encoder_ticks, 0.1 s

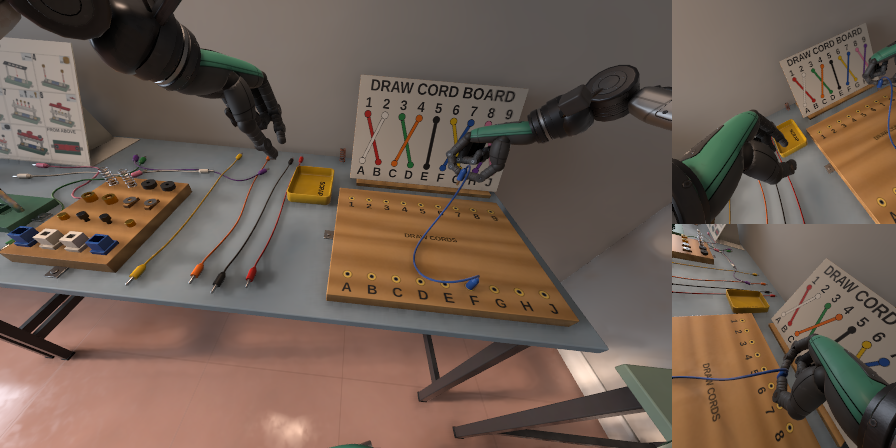R joints -22 104 41 89 128 -57 -22, 571 -372 919, -5 25 -97, 89 45 7, 2, tips 19 34 106, 21 57 108, 6 45 63, -10 43 56, -22 41 51. L joints 107 42 -67 109 77 -67 53, 556 0 1012, 1 -38 -93, -92 36 -16, 12, tips 15 -28 125, 15 -66 125, 6 -43 74, -10 -40 66, -21 -39 60. Torso joints 126. Base. Camera 216 -18 1161, 70 -18 -69, -19 -98 6
1795,3230,2516,3065,3508,1399,1801,2,19,34,106,21,57,108,6,45,63,-10,43,56,-22,41,51,3270,2524,1291,3287,2926,1288,2647,12,15,-28,125,15,-66,125,6,-43,74,-10,-40,66,-21,-39,60,126,0,0,2048

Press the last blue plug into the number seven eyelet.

1726,3263,2509,2974,3580,1389,1750,0,20,42,102,21,47,103,6,45,63,-10,43,56,-21,41,51,3341,2518,1238,3309,2889,1146,2742,12,15,-27,125,15,-65,125,6,-43,73,-10,-40,65,-21,-39,60,127,0,0,2048
